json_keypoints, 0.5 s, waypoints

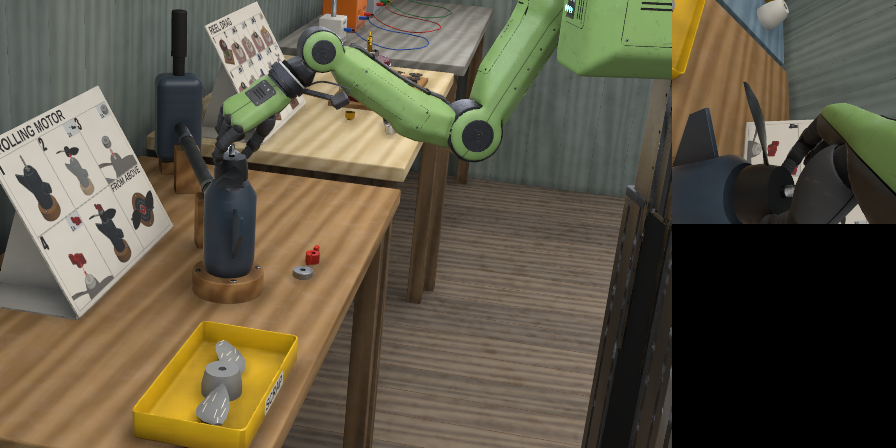R 615 -138 236, 30 -37 -88, 78 62 1, 28, tips 14 17 124, 15 75 125, 7 45 63, -10 43 56. Base. Camera 687 1431 726, -15 -92 -36, -99 13 7
{"arm": {"points": [578.5, -93.6, 341.5, 595.8, -152.9, 235.8, 633.4, -122.9, 236.1], "thumb": [13.8, 16.9, 124.1], "index": [14.8, 75.0, 125.0], "middle": [6.5, 44.9, 62.9], "ring": [-10.1, 43.5, 56.0]}, "base": [0.0, 0.0, 0.000]}

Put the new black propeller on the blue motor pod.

{"arm": {"points": [608.4, -120.6, 352.2, 586.5, -147.9, 233.5, 644.3, -130.7, 234.2], "thumb": [14.6, 8.5, 124.1], "index": [15.1, 84.6, 125.0], "middle": [6.5, 43.4, 68.9], "ring": [-10.1, 41.0, 60.9]}}
